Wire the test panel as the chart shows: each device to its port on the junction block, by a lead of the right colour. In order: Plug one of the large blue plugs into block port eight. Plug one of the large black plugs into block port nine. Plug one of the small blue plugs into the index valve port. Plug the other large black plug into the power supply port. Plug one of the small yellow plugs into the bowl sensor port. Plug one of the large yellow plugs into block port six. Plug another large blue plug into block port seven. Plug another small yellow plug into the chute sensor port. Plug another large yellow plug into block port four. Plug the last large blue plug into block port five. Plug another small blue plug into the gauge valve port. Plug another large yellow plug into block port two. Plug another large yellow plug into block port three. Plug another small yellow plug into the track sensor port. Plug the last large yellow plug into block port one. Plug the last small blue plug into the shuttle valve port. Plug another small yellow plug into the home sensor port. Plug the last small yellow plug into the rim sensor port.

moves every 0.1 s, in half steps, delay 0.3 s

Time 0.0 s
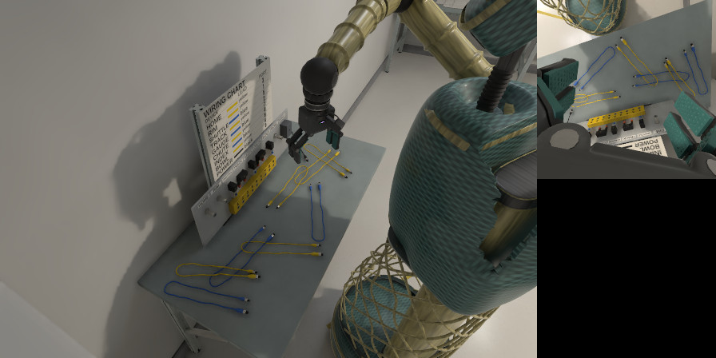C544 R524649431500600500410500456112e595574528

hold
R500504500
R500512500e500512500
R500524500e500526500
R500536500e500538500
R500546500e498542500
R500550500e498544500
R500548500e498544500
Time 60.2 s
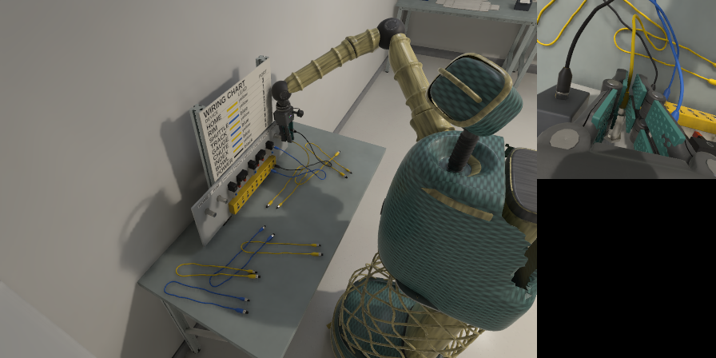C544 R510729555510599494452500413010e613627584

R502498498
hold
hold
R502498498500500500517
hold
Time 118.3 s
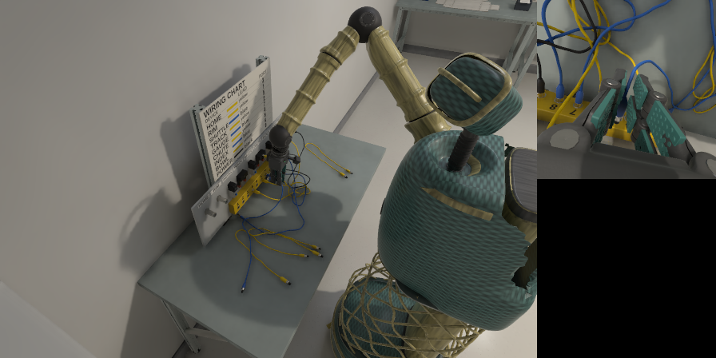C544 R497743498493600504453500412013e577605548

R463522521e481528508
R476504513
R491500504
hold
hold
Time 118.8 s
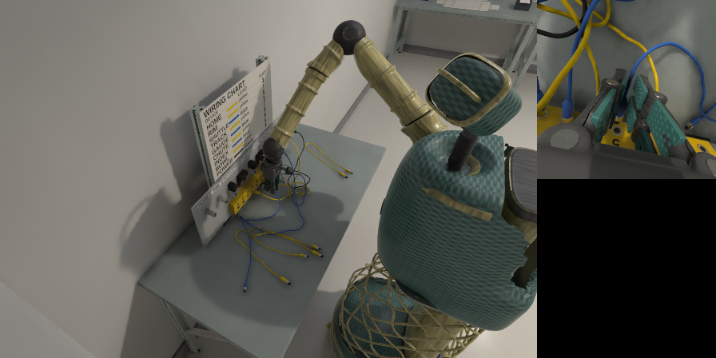C544 R489758504492600504450500413013e566615548

R495498497500502500500
R489498494502502502500
R491498494502502502500
R497498496
hold
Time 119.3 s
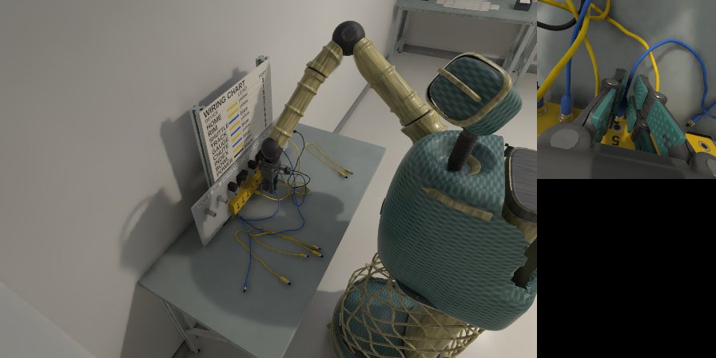C544 R488758504492600505449500414013e565615548

hold
R496500501
R493500503
R491502504
R493504505
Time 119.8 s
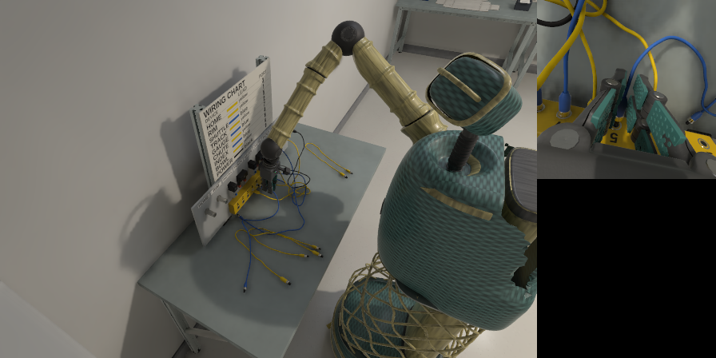C544 R487758503491599506449500414013e564615546

R493502503
R491500504
R489500506
R487500507
R485500509
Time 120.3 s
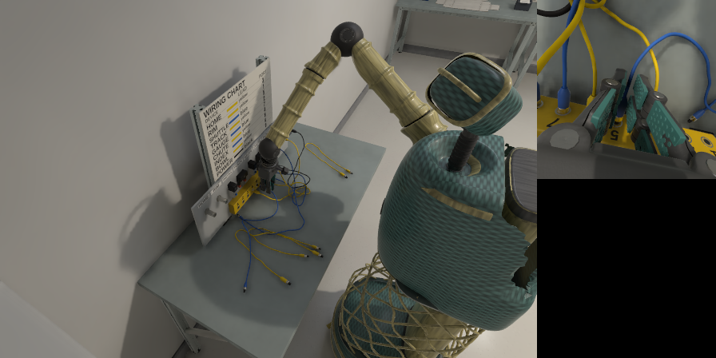C544 R485758504492599506449500414013e563616546

R483500509
hold
hold
R496500503
R500500500e502498502
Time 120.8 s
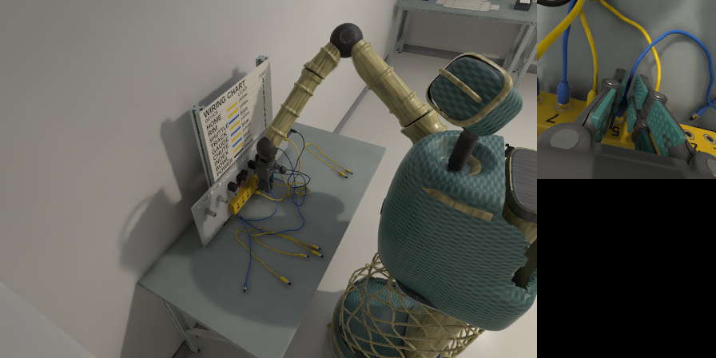C544 R484758505492600505449501414013e563617547

Re502498502
R500500500
hold
hold
R502500500
hold
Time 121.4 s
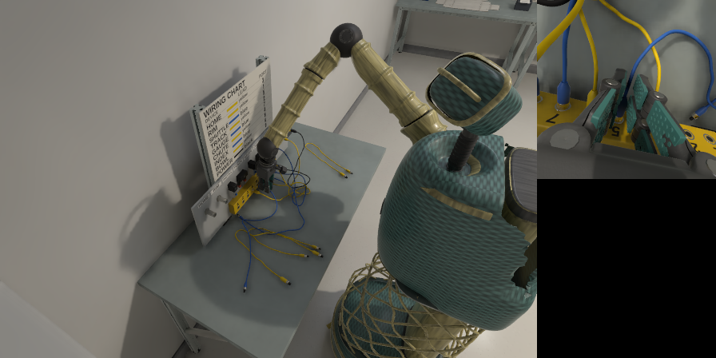C544 R484758505492599505449500414013e563617547

R504500497
hold
hold
hold
R500498500500500500500
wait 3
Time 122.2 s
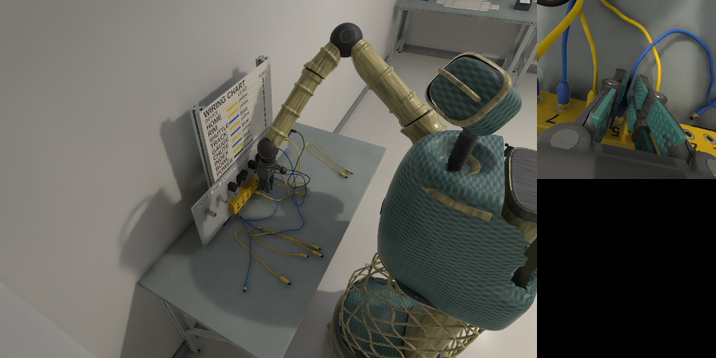C544 R484758505491599506449500414013e563617547

R502500498500500500514
hold
hold
R502498500
hold
hold
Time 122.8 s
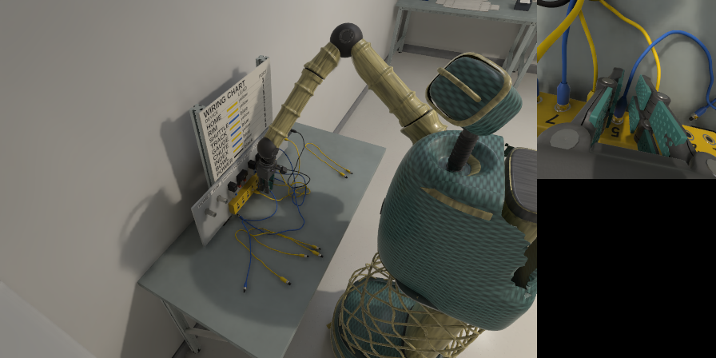C544 R484758505491599505449500414027e563617547

R502494498
R509474492
R521452484
R537442468500502500500e536460495
R536450452499504496500
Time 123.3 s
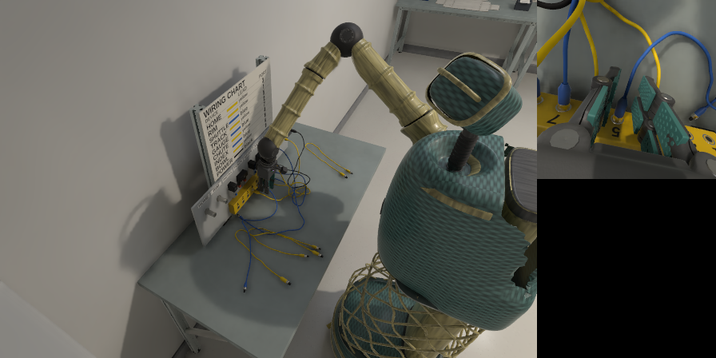C544 R484757505491599505449500414027e564616547

R497482433494506491500
R455512415491510487500e434532464
R433532409491512485500e414554458
R434534411491512485500e416558457
R439530416491512487500e423560460
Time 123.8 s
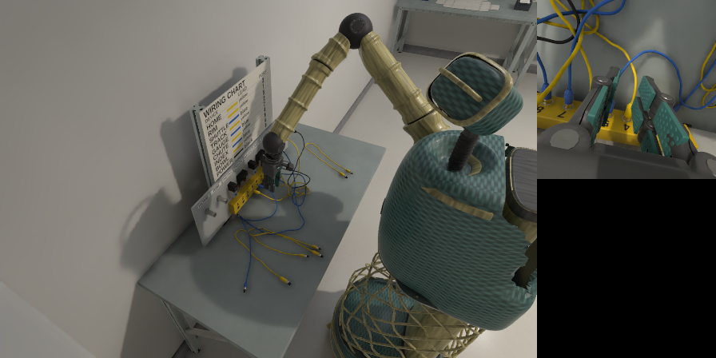C544 R490746494493600504447500415027e567609544

R442526422490510490500e434556462
R453524438493508493500e449546469
R469516457495506497500e468532480
R486506478
R497500494498502500500
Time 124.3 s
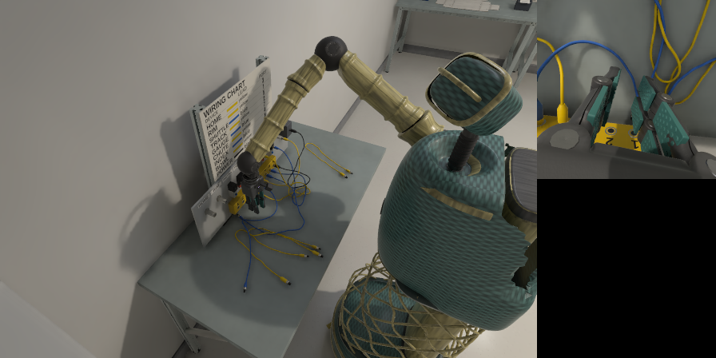C544 R473754471506600496438501421027e546624532

R500500500
hold
hold
R500504498500500500488
R501524494498500498500
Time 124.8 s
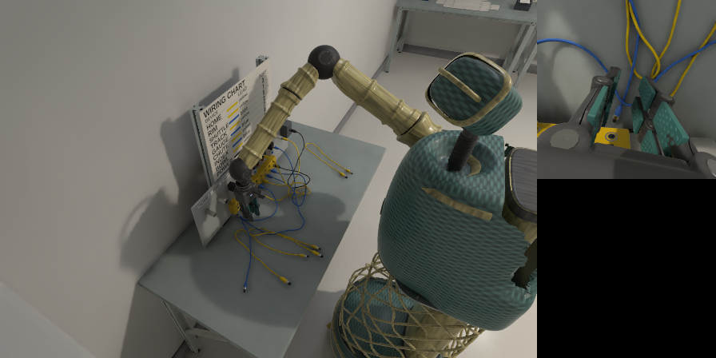C544 R469756466508599494436500423027e542628529

R500544488497500494486
R500550488
R498542492498500498500
R500532498e489526504
R502526500e491522506
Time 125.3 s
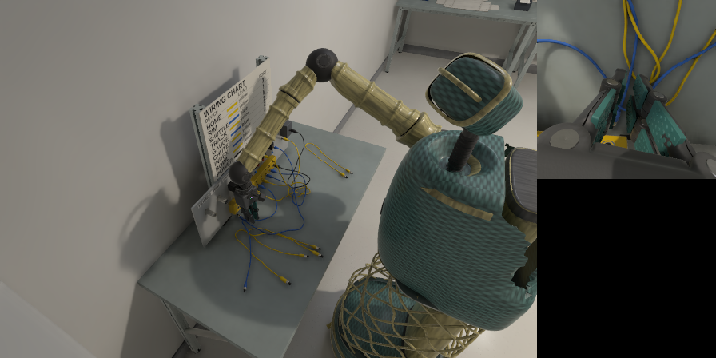C544 R469761464510599492436500423012e539632529

R502522500
R500516500
hold
hold
hold
